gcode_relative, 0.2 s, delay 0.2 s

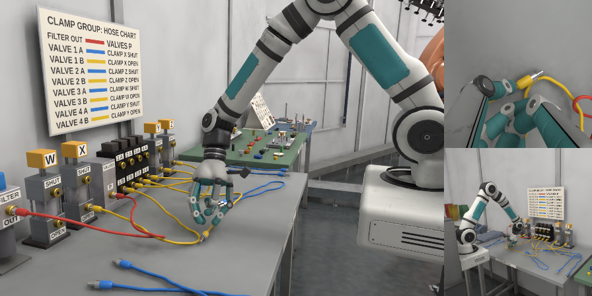R 511 109 38, -11 45 -89, 91 41 9, 23, tips 0 -16 147, -20 7 93, 16 21 146, -10 13 146, 12 4 124. Base. Camera 159 806 393, 40 -89 -22, -91 -41 1

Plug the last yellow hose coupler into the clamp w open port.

G91 G1 X0.7 Y3.0 Z-4.4 A-0.2 B0.5 C1.2 S22.8
